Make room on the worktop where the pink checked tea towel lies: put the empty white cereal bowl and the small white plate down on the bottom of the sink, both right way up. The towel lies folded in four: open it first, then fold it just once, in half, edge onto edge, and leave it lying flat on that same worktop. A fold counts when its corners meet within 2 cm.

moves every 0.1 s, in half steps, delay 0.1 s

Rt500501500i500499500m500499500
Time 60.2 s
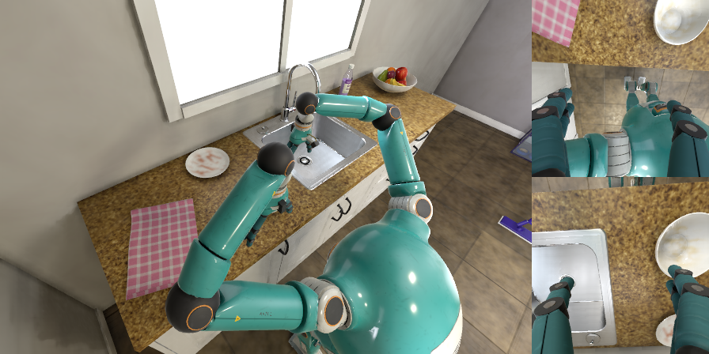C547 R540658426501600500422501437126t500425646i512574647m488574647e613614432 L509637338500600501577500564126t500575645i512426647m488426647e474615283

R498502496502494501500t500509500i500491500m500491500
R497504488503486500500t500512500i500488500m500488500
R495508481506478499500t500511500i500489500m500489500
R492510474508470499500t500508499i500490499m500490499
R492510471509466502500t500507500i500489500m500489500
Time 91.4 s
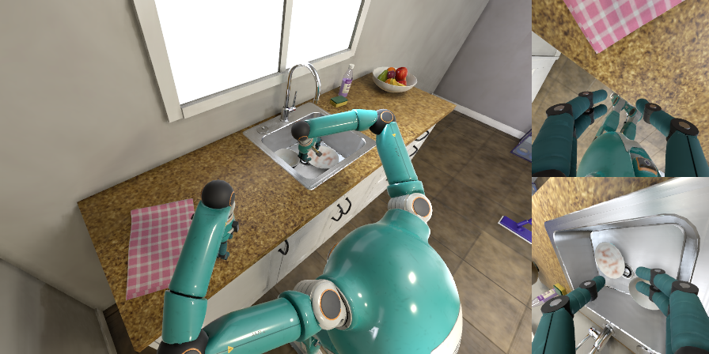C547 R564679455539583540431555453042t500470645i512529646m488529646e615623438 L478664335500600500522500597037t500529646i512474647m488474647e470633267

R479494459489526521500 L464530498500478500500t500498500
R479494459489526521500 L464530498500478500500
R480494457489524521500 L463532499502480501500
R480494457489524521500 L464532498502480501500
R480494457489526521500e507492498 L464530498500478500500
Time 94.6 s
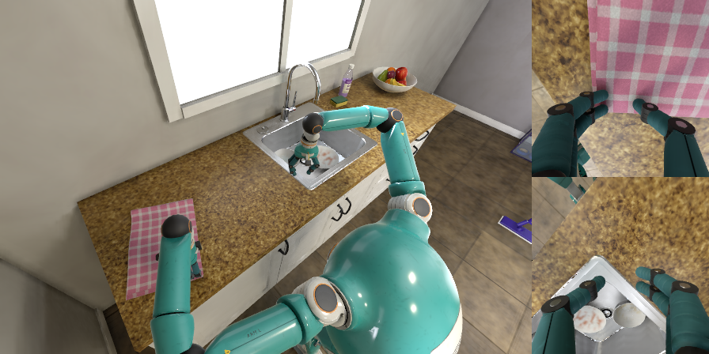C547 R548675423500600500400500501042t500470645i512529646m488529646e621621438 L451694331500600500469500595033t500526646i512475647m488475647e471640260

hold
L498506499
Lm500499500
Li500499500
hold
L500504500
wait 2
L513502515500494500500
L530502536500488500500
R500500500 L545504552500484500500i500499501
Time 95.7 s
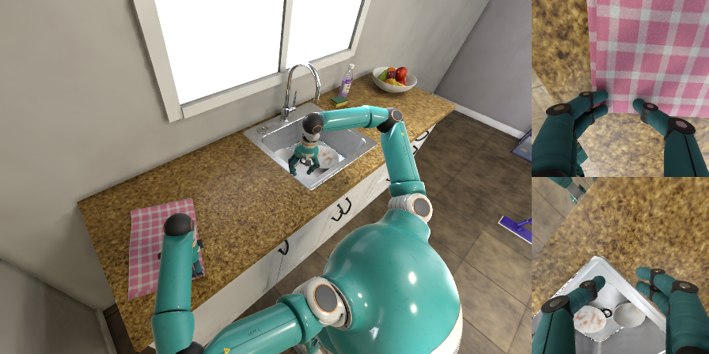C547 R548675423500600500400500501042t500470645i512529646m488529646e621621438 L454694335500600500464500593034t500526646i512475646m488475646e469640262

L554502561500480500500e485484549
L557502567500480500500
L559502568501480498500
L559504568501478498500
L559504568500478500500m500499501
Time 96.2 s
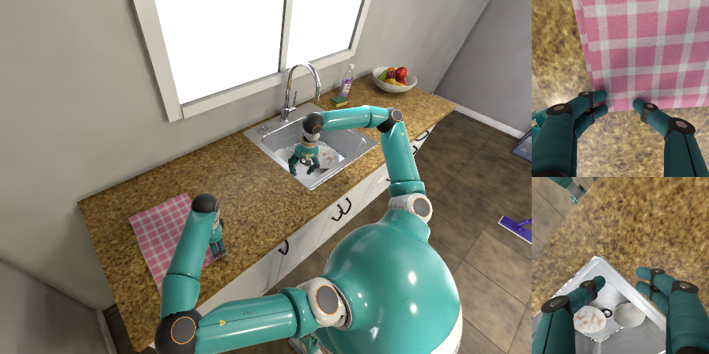C547 R548675423500600500400500501042t500470645i512529646m488529646e621621438 L469694353500600500447500585034t500526646i512474647m488475646e465636279

L559502568500478500500
L557502567501478498500e500482573
L559504565503480500500i500501500
L557502564502480501500m500498500
L549502558500482500500
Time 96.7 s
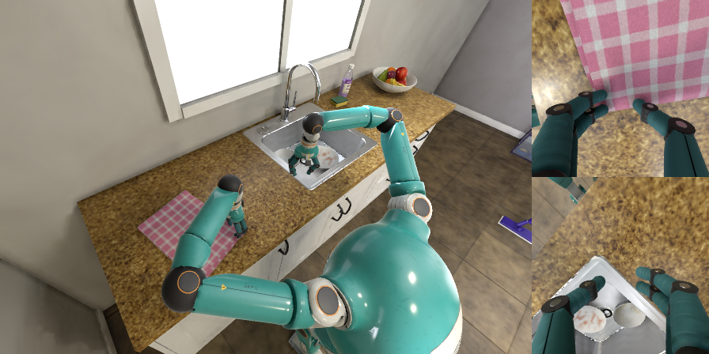C547 R548675423500600500400500501042t500470645i512529646m488529646e621621438 L484694371500600499432500573034t500526646i512474647m488476647e465632299

L539504545501486498500i500501500
L522504524503492500500
Li500501500
hold
L500502500500500500500
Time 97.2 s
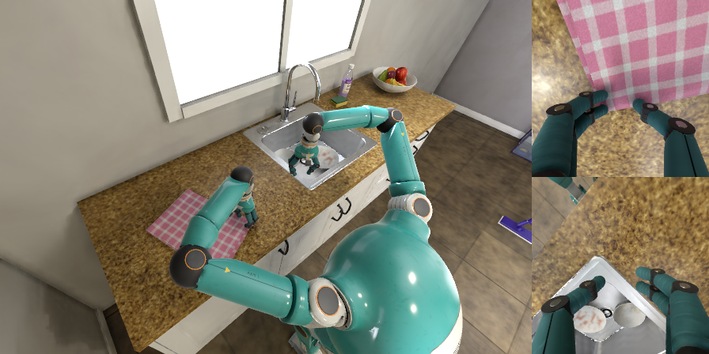C547 R548675423500600500400500501042t500470645i512529646m488529646e621621438 L489694377500600500427500568034t500526646i512475646m488475646e466631306

hold
Lt500495499i500504500m500503500
Lt500494500i500505500m500504500
Lm500504500
Lt500495500i500505500m500504500
Lt500495500i500505500m500504500
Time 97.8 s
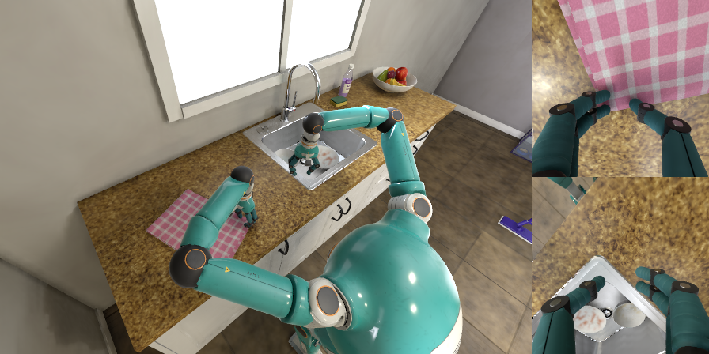C547 R548675423500600500400500501042t500470645i512529646m488529646e621621438 L489694377500600500427500568025t500521646i512478646m488479646e466631306

Lt500495500m500504500
Lt500495500i500505500m500504500
Lt500495500i500505500m500504500
Lt500495500m500504500
Lt500495500i500505500m500504501
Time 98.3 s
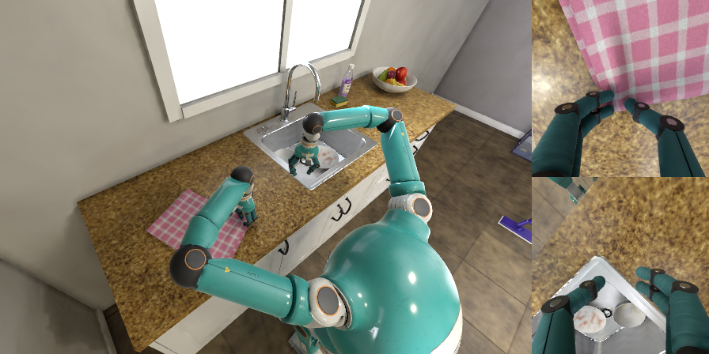C547 R548675423500600500400500501042t500470645i512529646m488529646e621621438 L489694377500600500427500568012t500514646i512484646m488485646e466631306

Lt500495500i500505500m500504501
Lt500494499i500505500m500504500
Lt500494500i500505500m500506500
Lt500494500i500505500m500506500
Lt500495500i500505500m500505500
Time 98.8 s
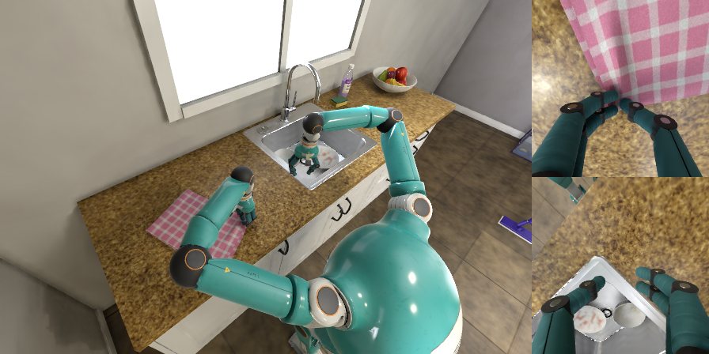C547 R548675423500600500400500501042t500470645i512529646m488529646e621621438 L489694377500600500427500568000t500506646i512490647m488491647e466631306

Lt500495500i500505500m500506500
Li500506500m500506500
Li500507499m500506499
Lt500492496i500506497m500505497
Lt500481489i500515493m500513493
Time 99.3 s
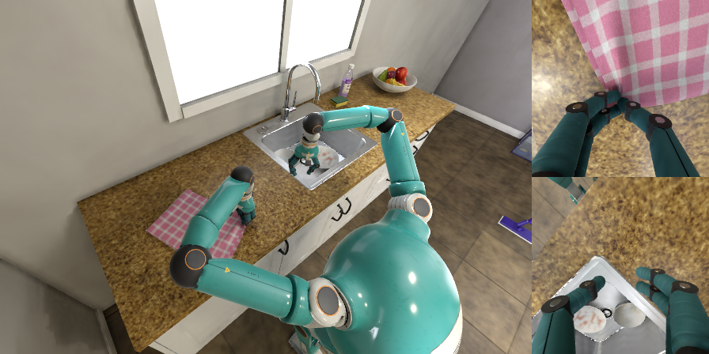C547 R548675423500600500400500501042t500470645i512529646m488529646e621621438 L489694377500600500427500568000t500504647i512492648m488496648e466631306

Lt500472482i500522488m500521488
Lt500471480i500524487m500523487
hold
Lt500480485i500514492
Lm500519489
